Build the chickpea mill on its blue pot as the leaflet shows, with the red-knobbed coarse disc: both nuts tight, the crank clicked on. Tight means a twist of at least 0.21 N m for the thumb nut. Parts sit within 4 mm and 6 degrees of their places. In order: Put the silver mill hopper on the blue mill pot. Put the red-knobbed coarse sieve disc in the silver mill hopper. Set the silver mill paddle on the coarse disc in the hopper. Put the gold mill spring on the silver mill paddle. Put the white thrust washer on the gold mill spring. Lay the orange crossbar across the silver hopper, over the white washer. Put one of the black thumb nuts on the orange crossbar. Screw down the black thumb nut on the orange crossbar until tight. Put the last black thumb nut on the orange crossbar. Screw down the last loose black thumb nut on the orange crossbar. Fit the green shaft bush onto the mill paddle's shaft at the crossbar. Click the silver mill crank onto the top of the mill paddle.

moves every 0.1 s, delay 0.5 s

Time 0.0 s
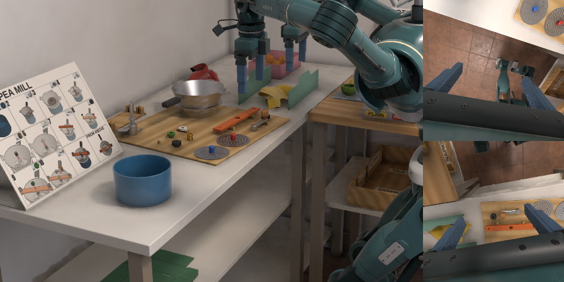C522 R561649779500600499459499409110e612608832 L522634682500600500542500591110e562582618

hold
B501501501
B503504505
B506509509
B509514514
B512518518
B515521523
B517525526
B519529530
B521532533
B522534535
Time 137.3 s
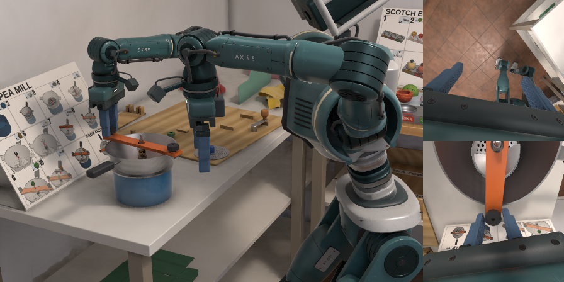C522 R431663678500600499478499402034e487619726 L492634566500600500491500600110e559583531

hold
hold
hold
hold
hold
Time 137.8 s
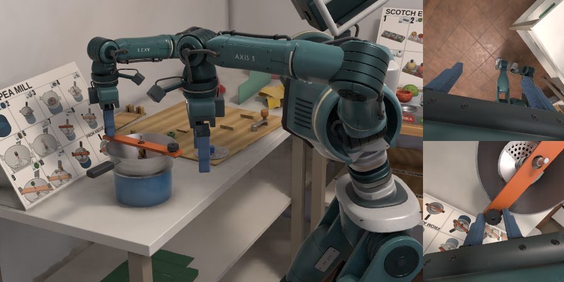C522 R430663678500600499527499404034e487619726 L492634566500600500491500600110e559583531

R500500500500523500500
R500500500500547500500
R500500500500555500500
R500500500500555500500
R501500500500556500500
R501500501500557500500e500496501
R501500501500556500500
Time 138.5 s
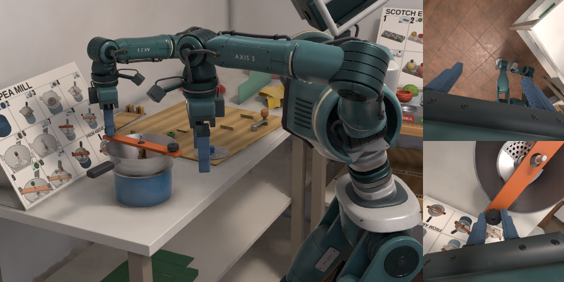C522 R430663678500600499514499401027e487619726 L492634566500600500491500600110e559583531

R501500501500557500500
R500500500500556500500
R500500500500556500500
R500500500500557500500
R500500500500556500500
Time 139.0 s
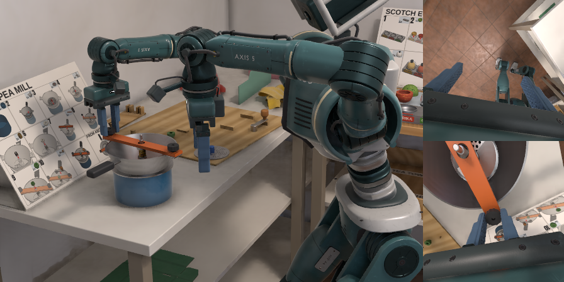C522 R430663678499600499422499437027e487618726 L492634566500600500491500600110e559583531

R500500499500556500500
R500500499500557500500
R500500499499557500500
R500500499499556500500
R500500499500556500500
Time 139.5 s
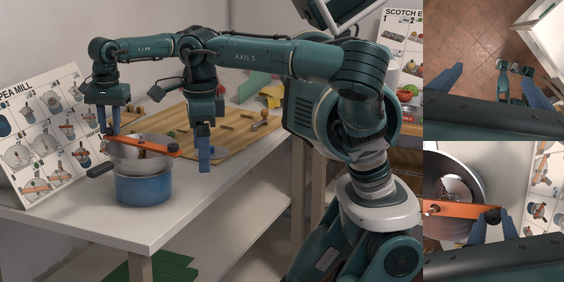C522 R430663678499600500407499537027e488618726 L492635566500600500491500600110e559582531

R500500499500556500500e501496500
R500500499500556500500
R500501499500556500500
R500500499500556500500
R500500499500557500500
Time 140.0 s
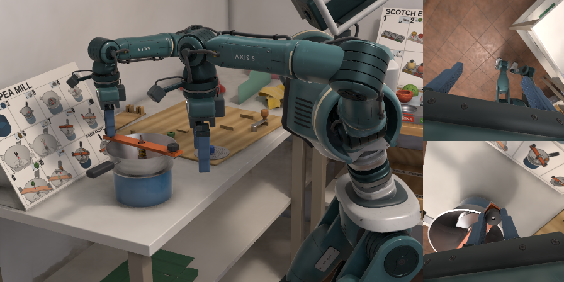C522 R430663678499600501485499599027e488618726 L492634566500600500491500600110e559582531

R500500499500557500500
R500501499500556500500
R500501500500556500500
R500501500500553500515
R500501500500533500507
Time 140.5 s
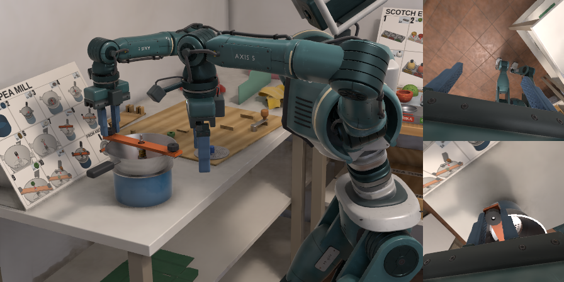C522 R430663678501600501578499563027e488616726 L492634566500600500491500600110e559582531

hold
R500500500500502500500
hold
hold
R500499500500477500500
